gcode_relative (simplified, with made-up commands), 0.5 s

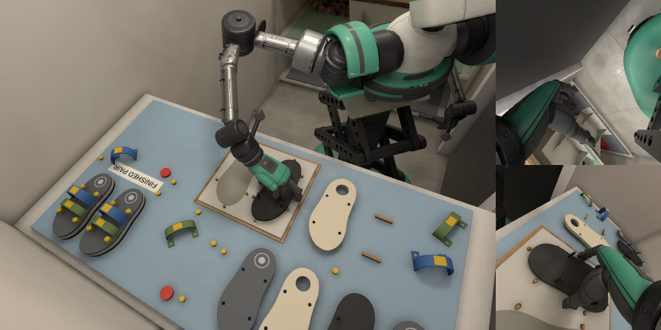R 292 -463 873, 2 1 -100, 67 74 2, 96, tips 15 -7 124, 24 102 126, 6 106 126, -10 40 66, -22 40 59. L 12 275 603, -77 -19 -61, -26 -78 57, 96, tips 15 12 123, 21 -106 124, 4 -106 125, -13 -107 122, -28 -104 102. Base. Camera 705 -572 1596, -58 5 -81, 23 97 -10

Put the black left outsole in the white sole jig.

T1 G91 G1 X-4.5 Y-3.6 Z0.9 A0.0 B0.0 C0.0 S95.4
T1 M100 (thumb) -1.2 -3.4 -0.1
T1 M100 (middle) -0.1 -2.4 -0.2
T1 M100 (little) 0.8 -1.0 1.2
